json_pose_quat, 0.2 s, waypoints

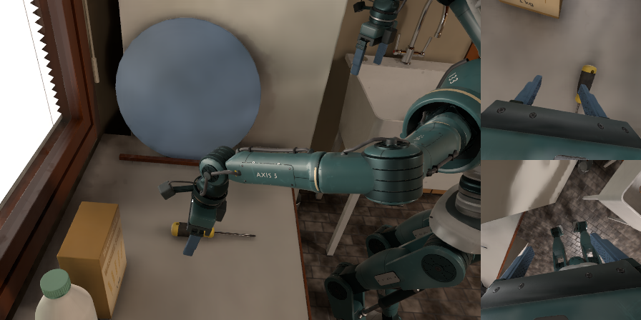R 350 36 301, 0 0 -100, 0 -100 0, 110. L 330 672 76, 17 17 -97, 71 -70 0, 72. Camera -108 1039 750, 52 -59 -62, -70 -71 10
{"right": {"position": [0.350, 0.036, 0.301], "rotation": [0.000, -1.000, 0.000, 0.000], "gripper": 0.110}, "left": {"position": [0.330, 0.672, 0.076], "rotation": [0.045, -0.916, -0.383, -0.112], "gripper": 0.072}}

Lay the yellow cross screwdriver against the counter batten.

{"right": {"position": [0.351, 0.036, 0.301]}, "left": {"position": [0.346, 0.655, 0.074], "rotation": [0.046, -0.915, -0.384, -0.112]}}
